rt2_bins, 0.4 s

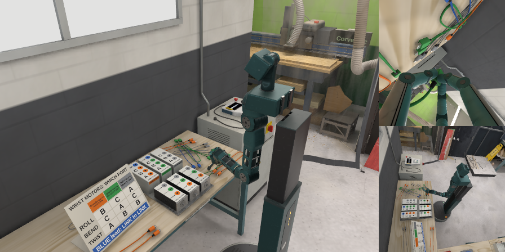R 478 -232 103, 75 -62 -22, 33 7 94, 11, tips 0 -19 152, -2 -1 149, -18 10 152. Base. Camera -479 1188 1252, 56 -68 -48, -78 -62 -2

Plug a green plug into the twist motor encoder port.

0 127 147 131 107 156 160 255 128 128 128 128 128 128 128 128 128 128 128 128
